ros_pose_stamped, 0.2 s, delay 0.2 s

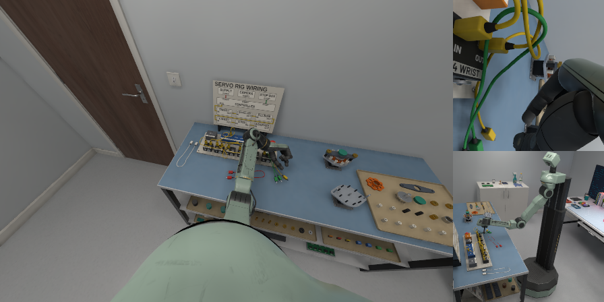R 543 -391 82, -66 -34 -67, 42 -91 4, 7, tips 19 38 149, 21 75 150, 8 52 89, -14 48 80. Base. Head -8 50. Camera 107 -11 777, 64 -9 -76, -13 -99 0
pose: {position: {x: 0.5433, y: -0.3914, z: 0.0824}, orientation: {x: 0.893, y: 0.191, z: -0.394, w: 0.104}}
gripper: {position: 0.0066}
thumb: {thumb_x: 0.0194, thumb_y: 0.0377, thumb_z: 0.1485}
index: {index_x: 0.0209, index_y: 0.0746, index_z: 0.1501}
middle: {middle_x: 0.0080, middle_y: 0.0521, middle_z: 0.0891}
ring: {ring_x: -0.0137, ring_y: 0.0482, ring_z: 0.0798}
base: {forward: 0.0000, left: 0.0000, turn_left: 0.000}
head: {pan: -0.133, tilt: 0.869}

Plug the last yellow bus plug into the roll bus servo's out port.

pose: {position: {x: 0.5262, y: -0.3997, z: 0.0694}, orientation: {x: 0.893, y: 0.195, z: -0.392, w: 0.108}}
gripper: {position: 0.0081}
thumb: {thumb_x: 0.0194, thumb_y: 0.0367, thumb_z: 0.1485}
index: {index_x: 0.0209, index_y: 0.0756, index_z: 0.1501}
middle: {middle_x: 0.0080, middle_y: 0.0522, middle_z: 0.0893}
ring: {ring_x: -0.0137, ring_y: 0.0480, ring_z: 0.0794}
head: {pan: -0.131, tilt: 0.869}
